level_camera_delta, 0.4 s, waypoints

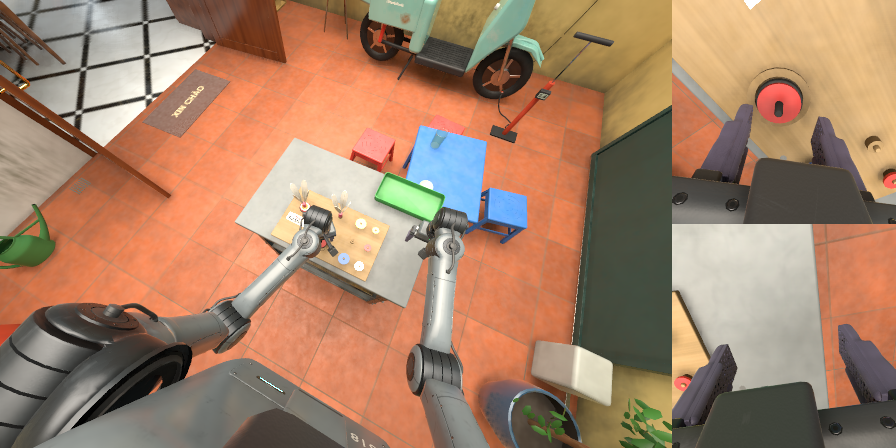R 307 769 224, 0 100 0, 90 0 -45, 94. L -52 809 249, 0 100 1, 95 0 32, 55. Camera 868, 0 93 36, 100 0 0

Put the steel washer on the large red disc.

R500500500 L625500417500500500500
